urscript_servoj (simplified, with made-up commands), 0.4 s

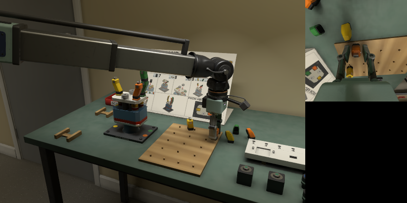R joints 48 79 217 217 0 -79 45, 639 -649 35, 0 0 -100, -100 4 0, 36. Torso joints 706. Base. Camera -176 -850 456, 82 45 -35, 47 -88 -2
servoj([0.8345, 1.3759, 0.217, 0.217, 0.0018, -1.3764, 0.7798])
rq_move(159)
set_torso([0.706])
set_base([0.000, 0.000, 0.0000])

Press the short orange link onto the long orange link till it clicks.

rq_move(255)
set_base([0.000, 0.000, 0.0003])
